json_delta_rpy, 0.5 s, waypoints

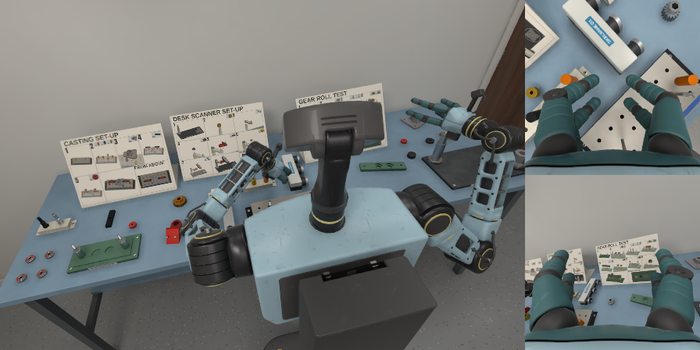R 394 -454 1268, 97 22 -7, 19 -94 -28, 112, tips 19 -66 131, 19 66 131, -19 66 131, -19 -66 131. L 546 -15 969, 35 -37 -86, -72 -70 1, 34, tips 19 25 131, 19 -25 131, -19 -25 131, -19 25 131. Base. Camera -276 154 1740, 74 -9 -67, -20 -98 -9

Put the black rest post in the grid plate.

{"right": {"position": {"x": 0.2, "y": 0.2, "z": -0.1}, "rotation": {"roll": -0.1, "pitch": 0.0, "yaw": 0.0}}, "left": {"position": {"x": 88.6, "y": 143.1, "z": -28.6}, "rotation": {"roll": 1.0, "pitch": 0.6, "yaw": 21.2}, "thumb": {"thumb_x": 0.0, "thumb_y": -0.3, "thumb_z": 0.0}, "index": {"index_x": 0.0, "index_y": -0.5, "index_z": 0.3}, "middle": {"middle_x": 0.0, "middle_y": 0.6, "middle_z": 0.1}, "ring": {"ring_x": 0.0, "ring_y": 0.1, "ring_z": 0.0}}, "base": {"forward": -0.1, "left": -0.1, "turn_left": 0.0}}
